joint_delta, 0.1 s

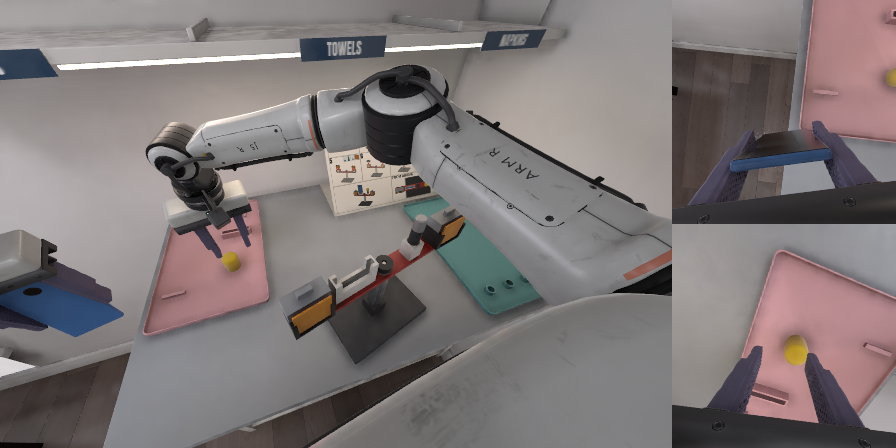R joints 101 -1 -108 66 -81 73 -120, 548 45 957, 17 2 -98, -10 100 0, 54. L joints 92 62 -83 115 -98 90 -120, 468 285 1012, 24 3 -97, 13 -99 0, 71. Torso joints 391. Base. Head -25 45. Camera 144 -34 1362, 64 -30 -71, -42 -91 0

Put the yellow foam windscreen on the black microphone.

R476466498447496494470500 L500500501500501500500490 B500500500
